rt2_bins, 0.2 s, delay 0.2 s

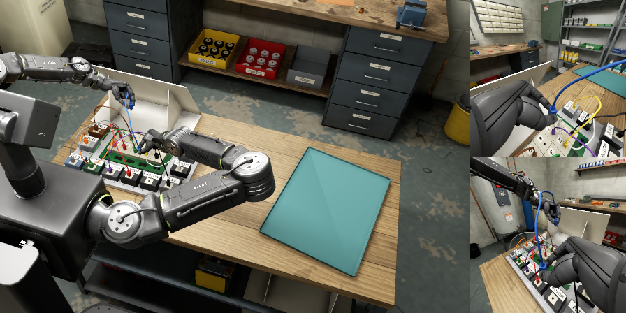R 424 -51 240, -29 60 -74, 90 43 0, 1, tips 13 30 104, 13 49 106, 6 38 53, -9 36 47, -18 35 43. L 605 78 240, -31 -59 -74, -88 47 0, 1, tips 13 -30 104, 14 -50 105, 6 -38 53, -9 -36 47, -18 -35 43. Base. Camera -358 -559 1214, 65 17 -74, 30 -95 5

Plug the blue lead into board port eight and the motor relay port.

0 126 129 125 128 128 127 255 128 128 128 128 128 128 128 128 128 128 128 128 128 128 128 130 128 125 128 128 128 255 128 128 128 128 128 128 128 128 128 128 128 128 128 128 128 128 128 128
